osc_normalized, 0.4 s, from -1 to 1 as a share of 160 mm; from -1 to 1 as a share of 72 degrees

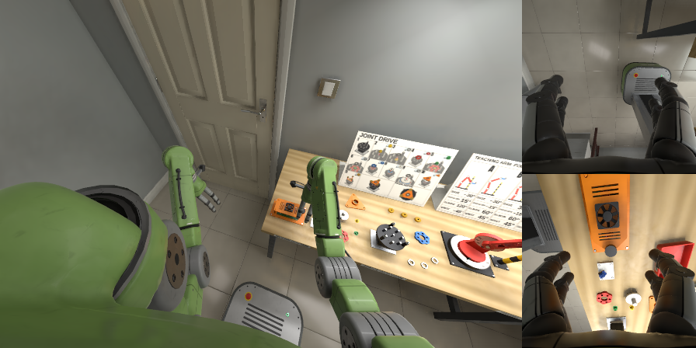R 516 -30 114, 0 0 -100, 100 -4 0, 113, tips 18 -64 147, 18 66 147, -18 66 147, -18 -66 147. L 355 394 165, 0 0 -100, 0 -100 0, 126, tips 18 74 147, 18 -74 147, -18 -74 147, -18 74 147. Base. Camera 104 28 805, 58 22 -79, 35 -94 0

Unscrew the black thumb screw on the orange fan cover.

[-0.007, -0.033, -0.058, -0.001, -0.002, -0.147, -0.39, 0.000, 0.046, 0.000, 0.000, -0.089, 0.000, 0.000, -0.088, 0.000, 0.000, 0.088, 0.000, 0.000, 0.000, 0.000, 0.000, 0.000, 0.000, -1.00, 0.000, 0.000, 0.000, 0.000, 0.000, 0.000, 0.000, 0.000, 0.000, 0.000, 0.000, 0.000, 0.000, 0.000, 0.000]
